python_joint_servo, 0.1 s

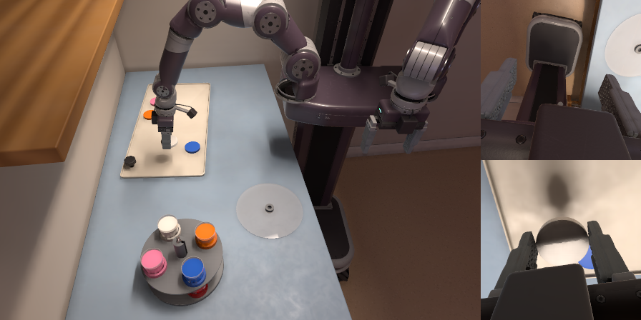R joints 88 38 29 87 1 18 -6, 75 -622 97, 1 -13 -99, -99 -12 1, 58. L joints -34 -5 38 90 0 56 34, 350 -7 323, 0 0 -100, 0 -100 0, 94. Torso joints 774. Base. Camera 914 -360 853, -70 0 -72, 0 100 0
right.servo_j([1.537, 0.665, 0.515, 1.525, 0.014, 0.308, -0.101])
right.gripper.move(0.058)
left.servo_j([-0.590, -0.081, 0.667, 1.575, -0.001, 0.979, 0.590])
left.gripper.move(0.094)
torso.move(0.774)
base.move(0.000, 0.000, 0.000)

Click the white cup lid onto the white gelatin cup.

right.servo_j([1.404, 0.620, 0.508, 1.555, -0.016, 0.336, 0.059])
right.gripper.move(0.044)
left.servo_j([-0.589, -0.081, 0.666, 1.576, 0.001, 0.979, 0.588])
